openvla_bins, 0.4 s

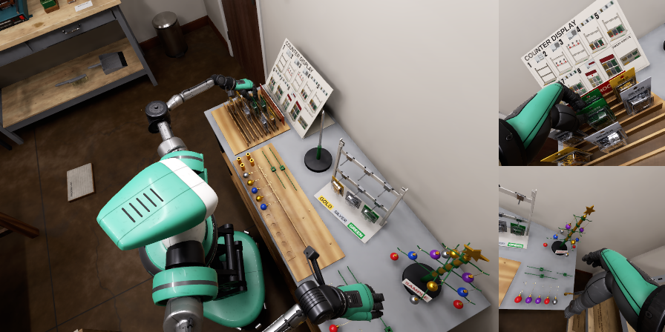R 254 335 779, 13 50 86, 98 -17 -5, 96, tips 15 -12 123, 21 106 124, 4 106 125, -13 107 122, -28 104 102. L 16 -342 1569, 34 51 79, -86 51 4, 0, tips 15 -41 124, 23 -52 125, 6 -52 125, -10 -42 56, -22 -42 51. Base. Camera 1301, -13 -50 -86

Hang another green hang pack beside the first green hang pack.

128 128 128 128 128 128 255 128 128 128 128 128 128 128 128 128 128 128 128 128 128 128 125 114 102 128 128 128 0 128 128 128 128 128 128 128 128 128 128 128 128 128 128 128 128 128 128
